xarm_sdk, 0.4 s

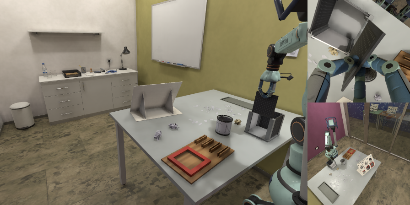R 245 -215 279, 0 -1 -100, 2 100 -1, 0, tips 0 -8 146, 5 6 145, -4 5 146. Base. Camera -164 864 594, 77 -53 -36, -56 -83 1
arm.set_servo_cartesian([245.1, -215.1, 279.5, -179.7, -0.3, 179.0])
arm.set_gripper_position(0)
arm.move_thumb(0.0, -7.8, 146.2)
arm.move_index(5.0, 5.6, 144.8)
arm.move_middle(-4.4, 5.5, 145.6)
base.move(0.0, 0.0, 0.0)

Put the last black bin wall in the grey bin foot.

arm.set_servo_cartesian([245.3, -215.2, 271.7, -179.7, -0.2, 179.0])
arm.set_gripper_position(258)
arm.move_thumb(0.0, 24.1, 122.1)
arm.move_index(-27.7, -15.6, 110.9)
arm.move_middle(28.6, -16.7, 109.6)
base.move(-0.1, 0.0, 0.0)
